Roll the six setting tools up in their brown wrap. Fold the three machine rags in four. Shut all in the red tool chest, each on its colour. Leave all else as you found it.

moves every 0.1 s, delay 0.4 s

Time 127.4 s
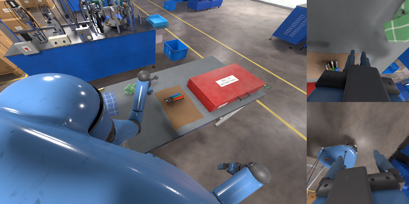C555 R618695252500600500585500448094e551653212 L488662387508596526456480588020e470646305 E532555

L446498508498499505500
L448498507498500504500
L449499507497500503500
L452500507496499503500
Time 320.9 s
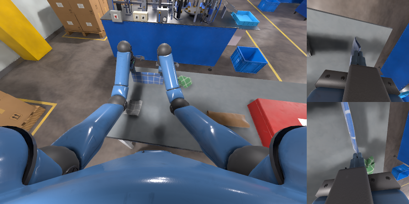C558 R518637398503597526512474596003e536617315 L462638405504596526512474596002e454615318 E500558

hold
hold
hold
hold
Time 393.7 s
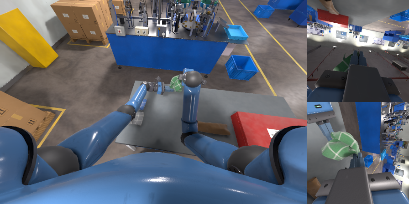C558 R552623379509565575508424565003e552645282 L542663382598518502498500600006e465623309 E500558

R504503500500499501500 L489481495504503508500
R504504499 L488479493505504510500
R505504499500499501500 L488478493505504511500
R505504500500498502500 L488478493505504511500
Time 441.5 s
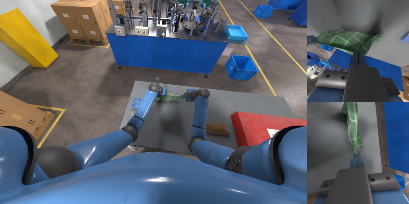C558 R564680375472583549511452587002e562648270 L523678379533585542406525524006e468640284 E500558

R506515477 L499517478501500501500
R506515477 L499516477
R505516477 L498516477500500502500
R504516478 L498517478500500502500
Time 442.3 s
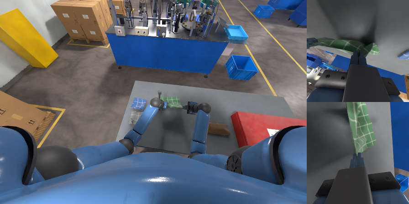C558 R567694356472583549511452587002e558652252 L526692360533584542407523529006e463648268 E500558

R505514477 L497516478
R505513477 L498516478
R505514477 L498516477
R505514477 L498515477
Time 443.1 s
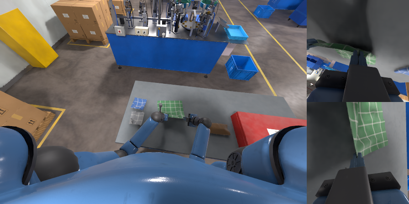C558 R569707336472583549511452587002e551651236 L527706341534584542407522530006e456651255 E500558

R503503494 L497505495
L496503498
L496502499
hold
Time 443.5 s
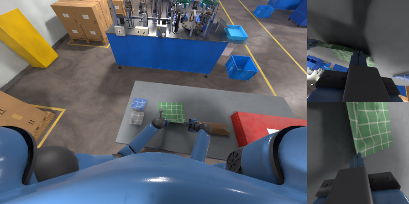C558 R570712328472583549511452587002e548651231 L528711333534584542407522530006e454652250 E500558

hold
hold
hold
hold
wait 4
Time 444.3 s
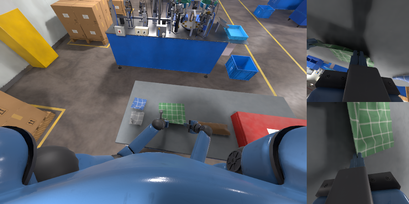C558 R570713327472583548511453587002e547650230 L528711331534584542407522530006e453652250 E500558

L497499499
L499497499
L499497499
L500497500
L500497500
L500497499
L500498499
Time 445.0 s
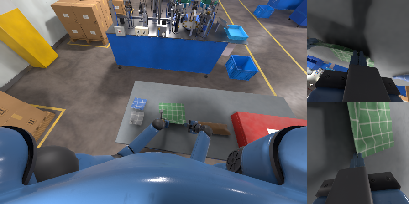C558 R570713327472583549511453587002e547650230 L529710331533584542407522530006e453652250 E500558

L499499500
hold
hold
L500500500500500500500
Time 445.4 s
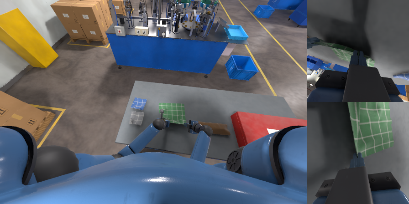C558 R570713327472583549511452587002e547650230 L529709331533584542407521530006e454652250 E500558

hold
hold
hold
L499500500500499500536
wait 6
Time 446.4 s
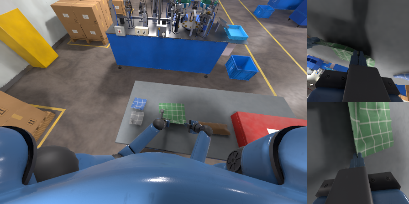C558 R570713327472583549511452587002e547650230 L530709331533584542407522530006e454652250 E500558

hold
hold
hold
hold
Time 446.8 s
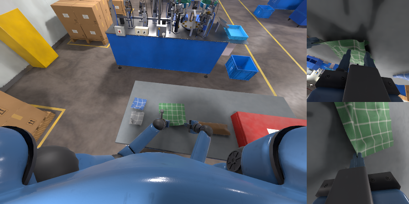C558 R571713327472583549511452587002e547650230 L529709331533584542407521530042e454652250 E500558

L496491498500500501500
L492482496500500501503
L489478496
L487477496499500500497
L488480498497496500500
L490485500495493500493
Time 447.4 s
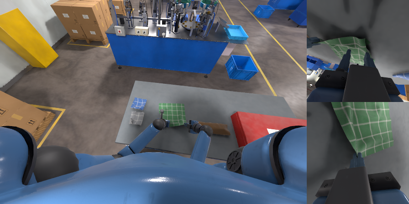C558 R571713327472583549511452587002e547650230 L529707331532585542407521530042e453652249 E500558

L491488501494490499500
L491490501492488499500
L492492502492487499500
L492491503492487498500
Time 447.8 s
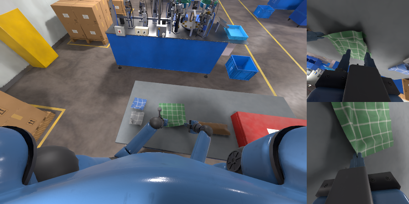C558 R571713327472583549511452587002e547650230 L524698329531585541406521527039e450652247 E500558

L492492503492488498503
L492493504492488499500
L494494506492488499500
L495495507492488499495
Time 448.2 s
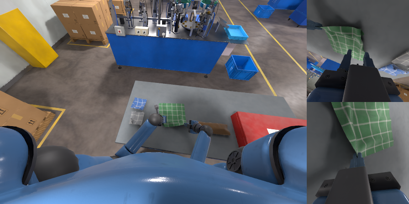C558 R571713327472583549511452587002e547650230 L520693329526589537404525508038e452652249 E500558

L496498507492489499500
L497499507493490499500
L498499505495492499505
L498500504497494500500
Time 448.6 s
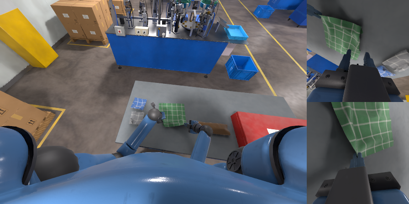C558 R571713327472583549511452587002e547650230 L516690332522593530405528486041e455651253 E500558

L499500502498497500500
hold
hold
hold
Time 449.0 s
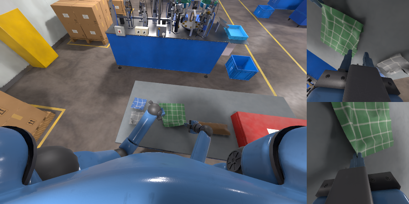C558 R571713327472583549511452587002e547650230 L515689334520595524409527469036e457651257 E500558

R501500499
R502501498
hold
R501500499
hold
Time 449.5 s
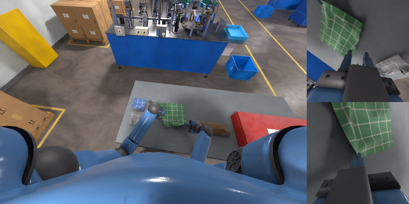C558 R571713327472583549511452587002e547650230 L515689335519595522410526466036e458650258 E500558

hold
hold
hold
hold
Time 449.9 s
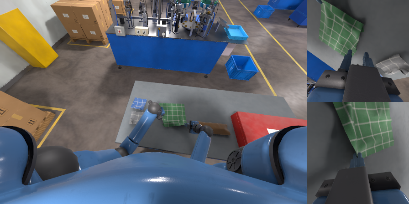C558 R571713326472583549511452587002e547650230 L515689335519595523410526466036e458650258 E500558

R499500501 L499500501 B499499500
R497500502 L498500502 B498498500
R497499503 L497499503 B497497500
R496499504 L496499504 B496496499
R495499505 L495500504 B495495499
R494500506 L494500505 B494495499
R493500507 L492500507 B494494499
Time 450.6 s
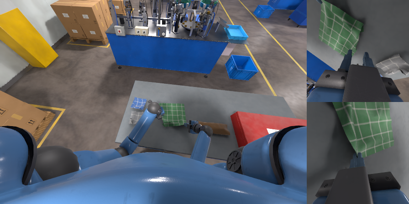C558 R571713327472583549511453587002e547650230 L514689335519595522410526466036e458650258 E500558

R491500508 L491500508 B493493499
R490500509 L491500508500499500500 B492492499
R491499509 L490499508 B491491499
R490499509 L489499509 B490490499
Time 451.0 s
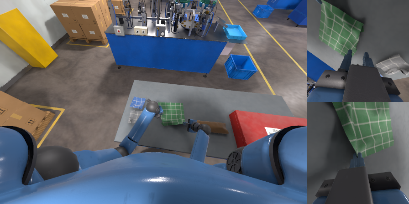C558 R568713329472583549511452587002e548651231 L512689338520595522410526466036e457650259 E500558

R489499510501499500500 L489499510 B490490499
R489499511 L489499510 B489490498
R488500512 L488500511 B489490498
R487500512 L487500512 B489489498
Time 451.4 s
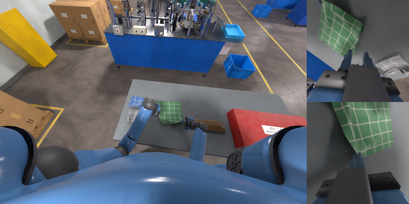C558 R564713333472583549511453587002e550651232 L507689342519595522410526465036e457650261 E500558

R487499512 L487500512500499500500 B489488499
R487500512 L487500511 B488488499
R488500511500499500500 L488499511 B488489498
R488499511 L488499511 B488489498
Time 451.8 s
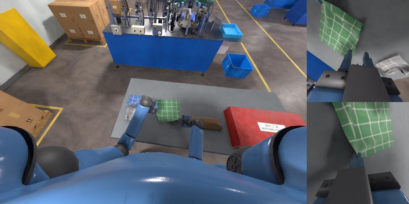C558 R558713338472583549510452587002e552651234 L502689347520595522410527466036e456650263 E500558

R487499512 L486500511 B489489499
R487500511 L487500511 B489489499
R488500512 L488500511 B489490498
R489499511 L489500510 B490490498
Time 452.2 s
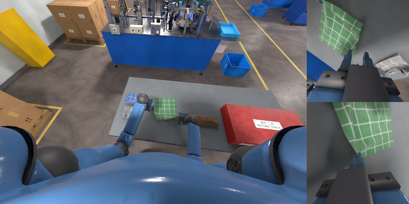C558 R552713344472583549510452587002e553652238 L496689352519595523410526465036e455649266 E500558

R489499509 L489499509501499500500 B491490499
R490499509500499500500 L490499509 B491491499
R491500509 L490500508 B491492499
R491500508 L491500507 B492493499
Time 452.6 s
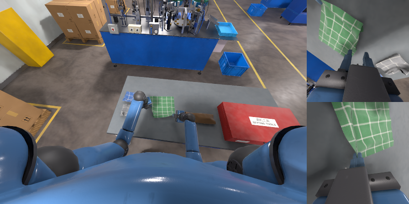C558 R547713349472583549510452587002e555652242 L490689356519596522410526465036e455649269 E500558

R492499507 L492500507 B493493499
R493500506 L493500506 B494494499
R494500505 L494500505 B495495499
R495499504 L495500504 B496496499
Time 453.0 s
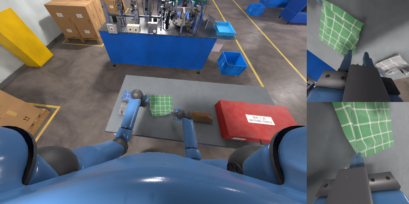C558 R542713353471583548509452587002e555652246 L486689360519595523411527464036e454648271 E500558

R496499503 L496500503 B497497500
R498500502 L497500502 B498498500
R499500501
R499500501
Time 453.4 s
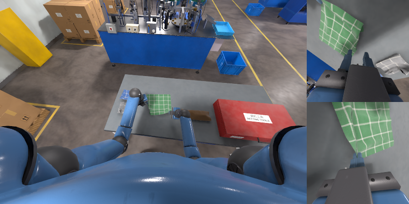C558 R540713356471583548509452587002e555652248 L483689363519595523411527464036e454647273 E500558

hold
hold
hold
R503500498501500500500
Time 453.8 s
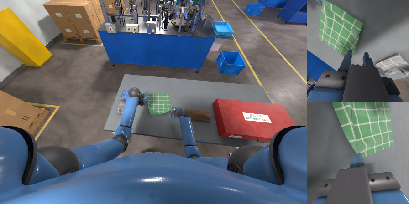C558 R539713356471583548509452587002e556652249 L482689364519595523411527464036e454647273 E500558

R506501496502500499500
R508502494503501498500
R509503492504501498500
R510503492504501498500
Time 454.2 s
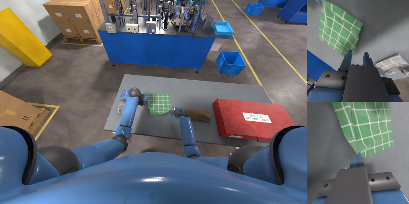C558 R539713356471583548509452587002e556652249 L482689364519595523411527464036e454647273 E500558

R510503492504501497500
R509503491504501497500
R509503491505502497500
R509502491505502497500
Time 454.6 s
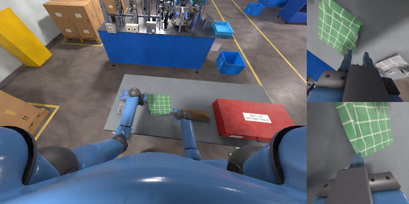C558 R543714353474581552508448585002e556652245 L482689364519595523411527464036e454647273 E500558

R508501492504502497500
R505501494503501498500
R503501496503501498500
R502501498
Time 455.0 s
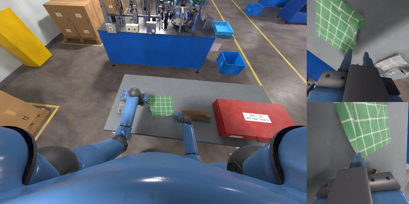C558 R547716350479578558508442581002e556652238 L482689364519595523411527464036e454647273 E500558

hold
hold
hold
L501504494499502503500
